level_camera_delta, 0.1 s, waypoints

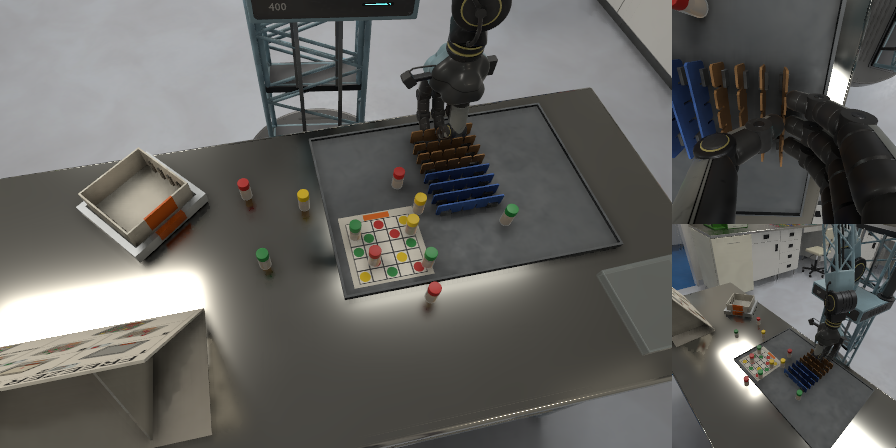R 206 661 614, 0 100 1, -21 -1 98, 0, tips 0 -12 175, 30 10 177, 0 9 177, -30 9 177. Camera 1583, 0 86 51, 100 0 0

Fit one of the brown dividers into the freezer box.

R492445498502500500501t500508497i500495498m500495498r500495498
